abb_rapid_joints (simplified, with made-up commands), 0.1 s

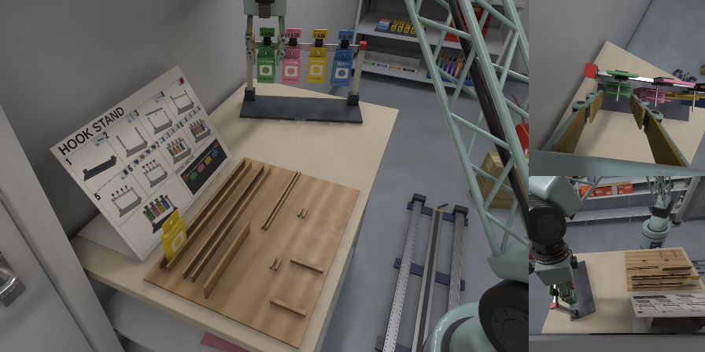R joints 38 39 72 -9 56 36, 770 -637 1053, 9 -24 -97, -94 -35 0, 68. Torso joints 10. Base. Camera 293 427 1529, 31 -70 -64, -91 -42 1
MoveAbsJ [38.1,39.3,72.4,-9.2,55.7,35.6], v10, fine, tool0;
g_MoveTo 67.7;
Set_torso [9.5];
Set_base [0.0,0.0,0.0];

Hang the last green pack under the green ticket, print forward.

g_MoveTo 69.1;
Set_base [0.0,0.1,0.0];
